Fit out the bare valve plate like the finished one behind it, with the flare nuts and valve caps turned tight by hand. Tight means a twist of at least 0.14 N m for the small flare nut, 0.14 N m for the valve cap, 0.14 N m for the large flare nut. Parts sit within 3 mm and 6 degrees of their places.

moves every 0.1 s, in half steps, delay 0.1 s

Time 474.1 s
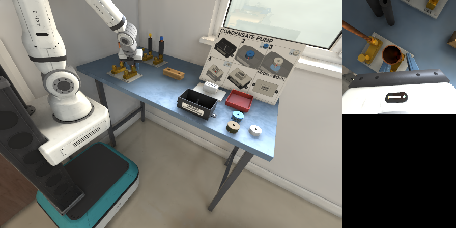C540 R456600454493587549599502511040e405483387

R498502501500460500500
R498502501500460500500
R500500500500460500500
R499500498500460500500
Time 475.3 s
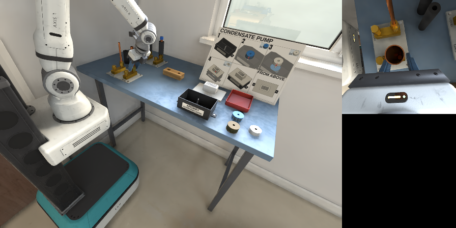C540 R455600454458587526556502583040e422487399

R500500500498460501500
R500500500498460501500
R499500498500460500500
R499500498501460502500
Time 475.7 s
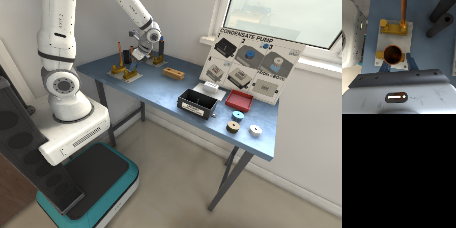C540 R455600454452587513530502595040e426489403

R499500498500460500500
R502500499500460500500
R499500498500460500500
R500500500500462500500
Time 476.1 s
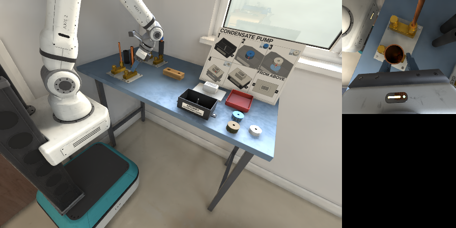C540 R455600453450587497498502600040e428490408

R500500500500462500500
R499500498500460500500
R500500500500460500500
R500498500500460500500
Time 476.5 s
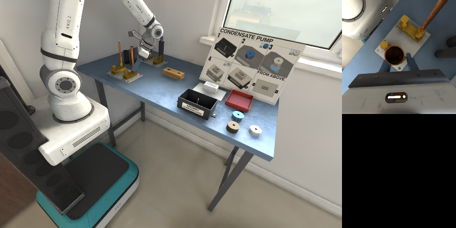C540 R455600453453587485474502597040e429492411

R501498497500460500500
R501498497500460500500
R500500500500460500500
R500500500500460500500
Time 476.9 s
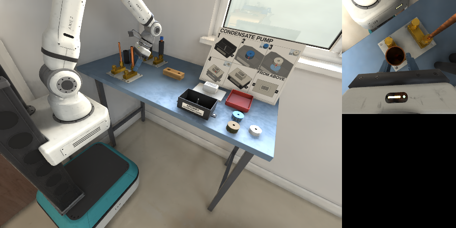C540 R455600453459587473448502585040e428492415

R500502500500462500500
R500500500500462500500
R499500498500460500500
R501500497500460500500
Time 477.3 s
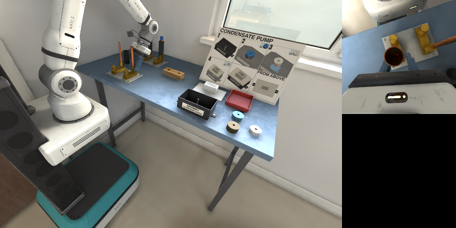C540 R454600453468587462426502567040e427493417

R501500497500460500500
R502500499500460500500
R502500499500460500500
R502500499500460500500
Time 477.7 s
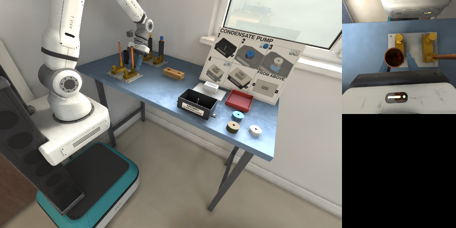C540 R454600453480587455410502543040e424493418

R501498502500460500500
R501498502500462500500
R500500500500462500500
R502502499500464500500
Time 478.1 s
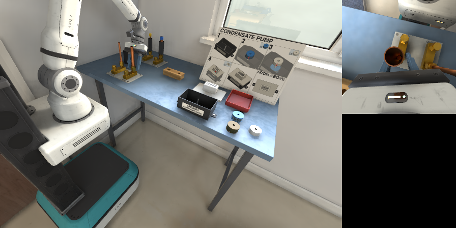C540 R455600453493587451401501517040e421492418

R500502500499476498500
R500500500
R500498500500498500500
hold
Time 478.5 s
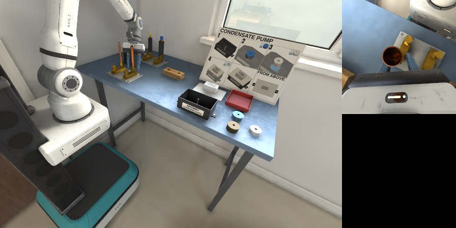C540 R455600453501587450400502502040e419491418

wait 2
R500498500500500500496
hold
R500498500500500500496
R500500500500500500496
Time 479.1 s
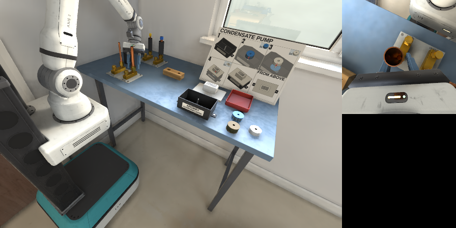C540 R455600453500587450400502502036e419491418

R500500500500500500496
hold
R500500500500500500496
R500500500500500500496
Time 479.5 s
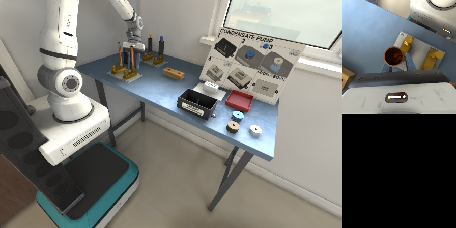C540 R455600453500587450400502502031e419491418

R500498500500500500496
R500498500500500500496
R502500499502500499496
hold
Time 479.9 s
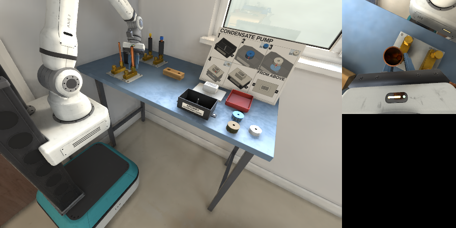C540 R455600453501587451400502502026e419491418

R502500499500500500496
R502500499500500500505
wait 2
R502500499500508500500
R500500500500524500500
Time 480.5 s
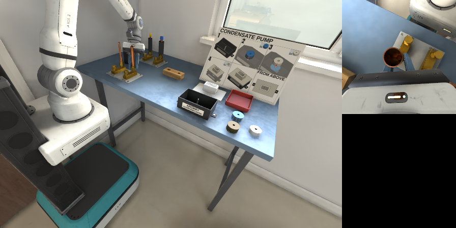C540 R455600453500587451400502504026e420491418

R500502500500536500500
R500502500500540500500
R500502500500540500500
R500502500500540500500
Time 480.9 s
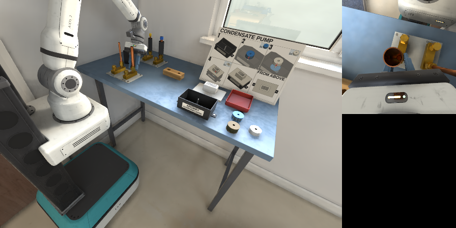C540 R454600453486587452405502530026e423492419

R500502500500540500500
R500502500500540500500
R502502499500540500500
R502502499500540500500
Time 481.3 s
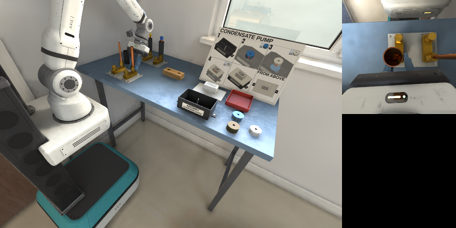C540 R454600453474587458417501556026e426493418

R502502499500540500500
R502502499500540500500
R502502499499540498500
R502502499499540498500
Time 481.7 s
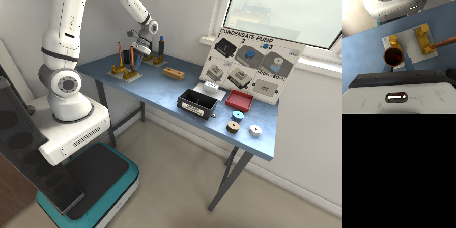C540 R454600453462587469439501579026e428493416

R502502499500540500500
R502500499500542500500
R502502499497542499500
R502502499497540499500
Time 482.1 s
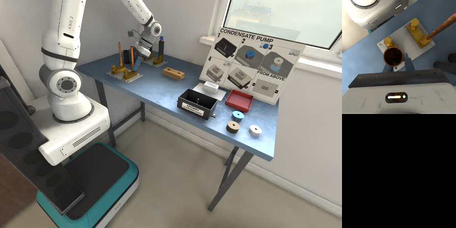C540 R454600454454587481464502593026e429492413

R502502499500540500500
R502502499499540498500
R502502499497540499500
R502502499500540500500
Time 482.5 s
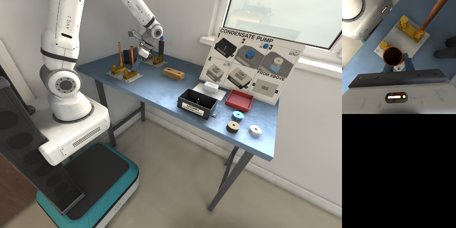C540 R454600454451587493488501599026e429491409

R502502499499540498500
R502502499497540499500
R502502499497540499500
R503502498498540501500
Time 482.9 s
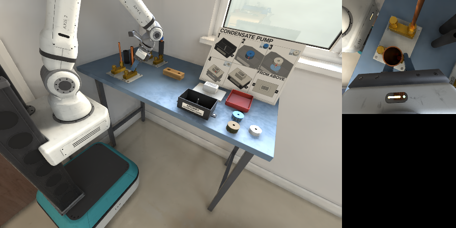C540 R455600454451587507516501599026e427489405

R503502498498540501500
R503502498499540498500
R503502498499540498500
R503502498497540499500
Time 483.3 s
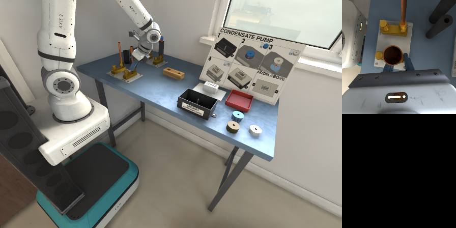C540 R455600454454586521543501590026e424488401

R503502498497542499500
R503502498497542499500
R503502498497540499500
R503502496497540499500
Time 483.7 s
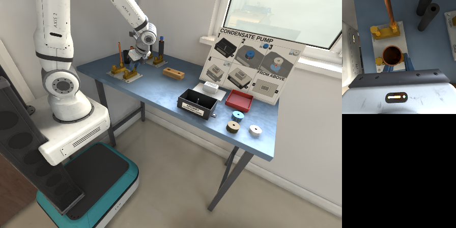C540 R455600454462586533567502574026e420486397

R503502496497540499500
R503502496497540499500
R503502496497540499500
R503502496497540499500
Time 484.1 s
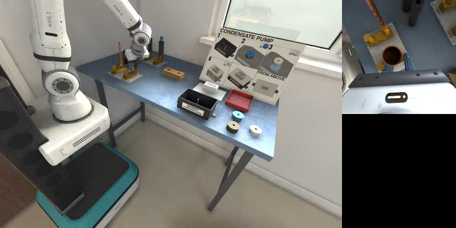C540 R455600454472586542585502553026e414485393

R503502496498542501500
R503502496498542501500
R503502496497540499500
R503504496498540501500
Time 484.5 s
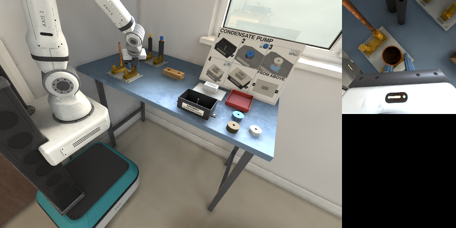C540 R456600454485586548596502526026e408484389

R503502496498540501500
R503502496498540501500
R503502496498532501500
R502502495498518501500
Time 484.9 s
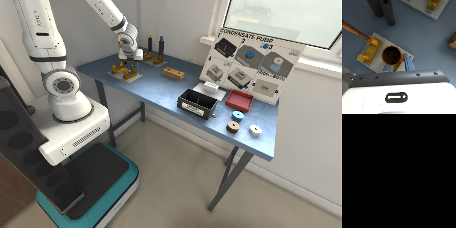C540 R456600454499586550600502499026e403483386

hold
hold
R500502496497504499500
R500502496497508499500
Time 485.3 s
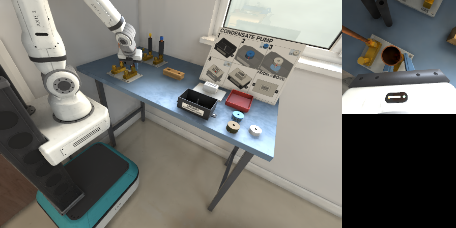C540 R456600454499586550600502498026e402483386

R501502497498510501500
R501502497498510501500
hold
hold
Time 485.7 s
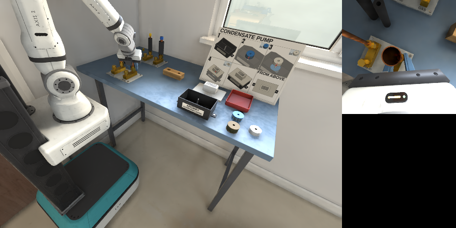C540 R456600454502586550600502492026e401483385

R501502497498506501500
R501502497498508501500
R501502497498510501500
R501502497498510501500
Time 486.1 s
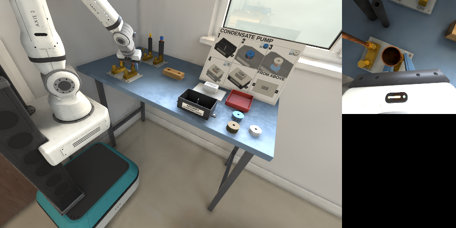C540 R456600454504587550599502489026e401483384

hold
hold
R501502497498506501500
R501502497498508501500
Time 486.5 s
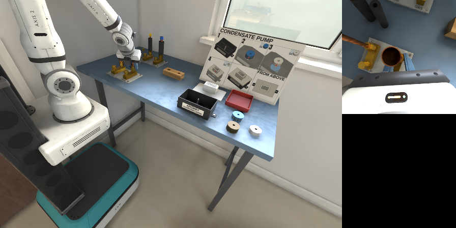C540 R456600454506587550599502485026e400483384

R501502497500510500500
R501502497500510500500
hold
hold
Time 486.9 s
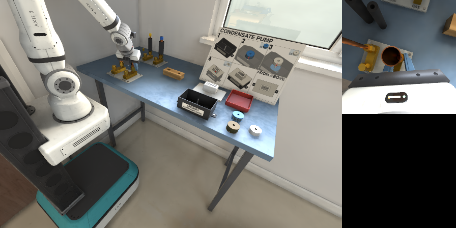C540 R456600454508587550598502481026e400483383

R500500500500500500500
hold
hold
hold
R500500500500500500514
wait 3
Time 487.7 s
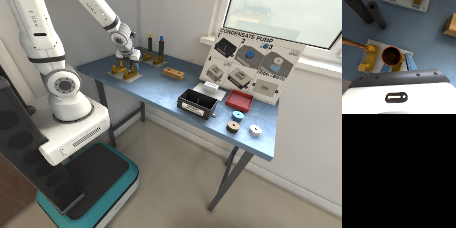C540 R456600454508587550598502481040e400483383

hold
hold
R499500498498488501500
R499500498498472501500
R499500498500462500500
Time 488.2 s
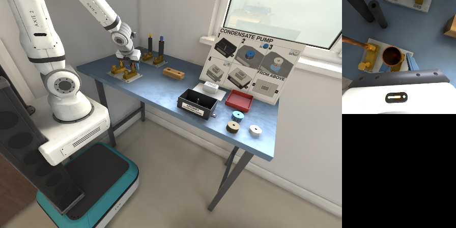C540 R456600454503587549599502490040e401483385

R498500501500460500500
R498500501500460500500
R498500501500460500500
R500500500500462500500
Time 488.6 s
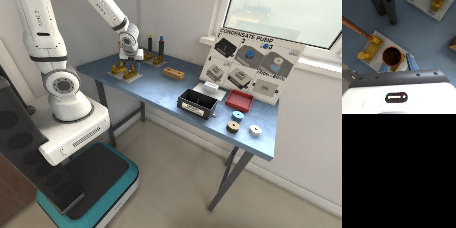C540 R456600454487587548598502522040e406484388

R500500500500462500500
R500502500500462500500
R498500501500460500500
R498500501500460500500
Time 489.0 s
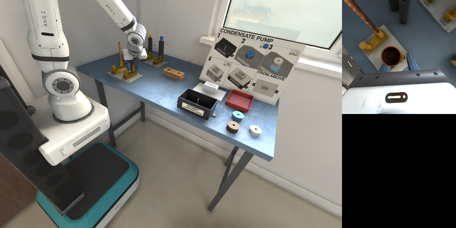C540 R456600454477587544590502544040e412484392

R499500498500460500500
R499500498500462500500
R500500500500462500500
R500500500500462500500
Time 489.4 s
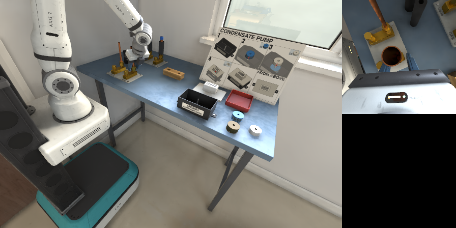C540 R455600454466587535574502567040e418486396

R501500497500460500500
R500500496500460500500
R499500498500462500500
R500500500500462500500
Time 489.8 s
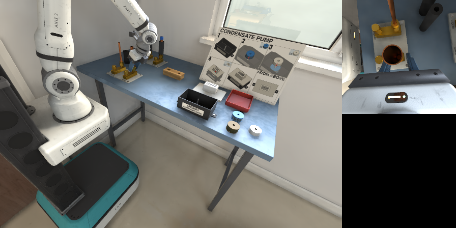C540 R455600454457587525552502585040e423487399

R500498500500462500500
R497498499498460501500
R497498499498460501500
R499500498500462500500
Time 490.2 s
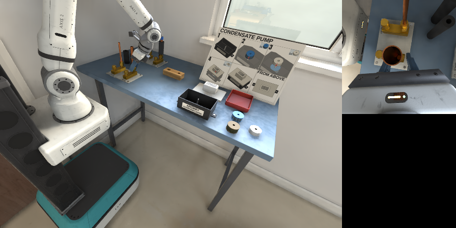C540 R455600454452587511526502596040e426489404

R499500498500462500500
R502500499500462500500
R500500500500460500500
R502500499500460500500
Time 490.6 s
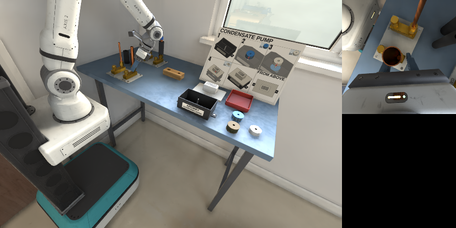C540 R455600454451587498499502600040e428490408

R499500498500462500500
R499500498500462500500
R500500500500464500500
R500500500500476500500
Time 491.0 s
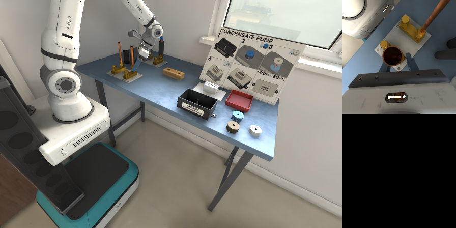C540 R455600454453587484472502596040e429492411

hold
hold
hold
R500498500
R499496498500500500496
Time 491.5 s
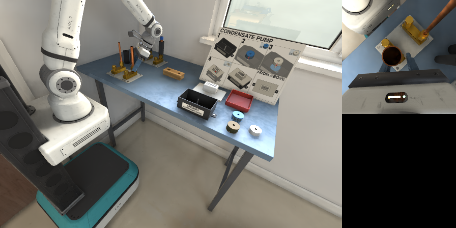C540 R454600454454587483468502595040e429492412

hold
R499498498500500500496
R500500500500500500496
hold
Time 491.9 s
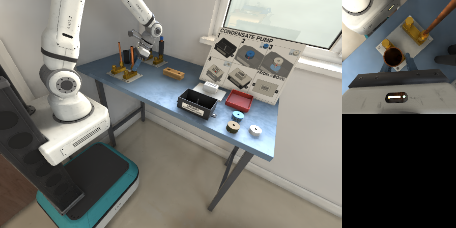C540 R454600454454587482468502595032e429492412

R500500500500500500496
hold
R500500500500500500496
hold
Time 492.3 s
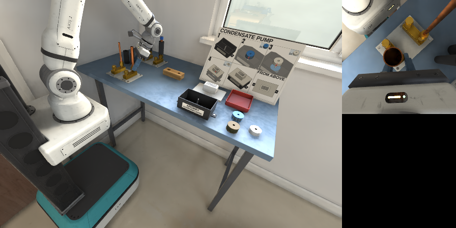C540 R454600454454587483468502595027e429492412

R499500498500500500496
hold
R499500498500500500496
R499500498500500500505
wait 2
R499500498500506500500
R500498500500510500500
R502500499500514500500
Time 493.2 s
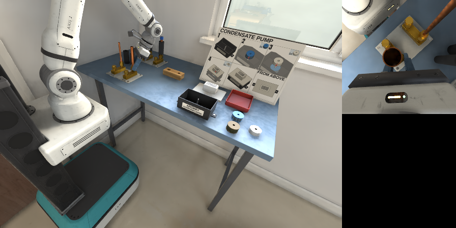C540 R454600454454587483470502595026e429492411

R502500499500516500500
R502500499500516500500
R501500497500514500500
hold
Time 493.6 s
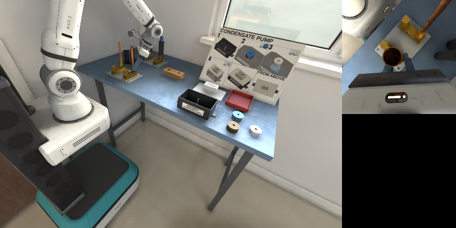C540 R454600454452587488479502598026e429491410

hold
R500500500500500500500
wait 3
R500500500500500500516
hold
hold
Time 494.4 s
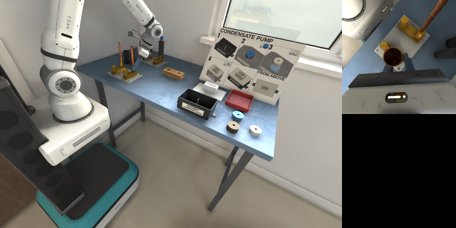C540 R454600454452587489480501598030e429491410

hold
hold
hold
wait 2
R509484500500502500500
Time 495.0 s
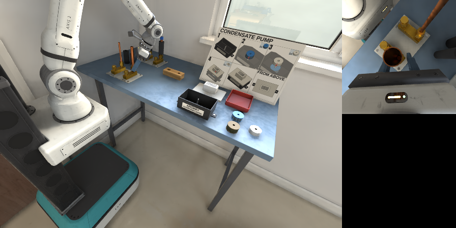C540 R454600454452587489480501598042e429491410

R519468501498504501500
R529452502
R532444507
R530438513
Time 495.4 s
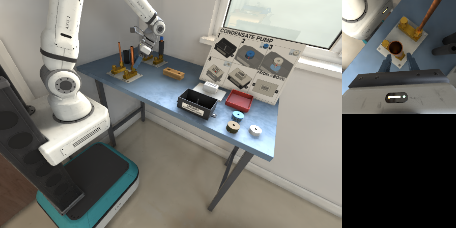C540 R459593454451587489482502598042e429491408

R527440519501498497500
R517456522504488491500
R507472526508478486500
R499484531509472483500
